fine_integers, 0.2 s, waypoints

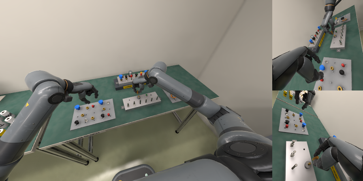R 557 -134 87, 1 3 -100, 65 76 3, 1, tips 16 33 123, 24 56 125, 6 44 64, -13 42 57. L 507 146 142, 2 -3 -100, -75 66 -4, 17, tips 17 -23 123, 26 -70 125, 6 -44 75, -13 -40 66. Base. Head -14 45. Camera 129 -19 533, 69 -17 -71, -24 -97 0
55691,-13351,8678,-10947,-29416,-565,65,1597,3278,12344,2426,5573,12491,560,4411,6390,-1347,4191,5674,50696,14582,14175,-12810,28581,-586,1678,1679,-2334,12344,2558,-6967,12507,560,-4358,7488,-1313,-4042,6627,0,0,0,-2386,7837

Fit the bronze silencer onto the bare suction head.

54830,-9597,7630,-12045,-28994,-551,0,1858,4085,12140,2342,4859,12236,560,4408,6349,-1335,4200,5647,50690,14558,14171,-12814,28581,-588,1681,1678,-2254,12339,2551,-6889,12499,560,-4411,7429,-1329,-4031,6575,-5,0,3,-2381,7839
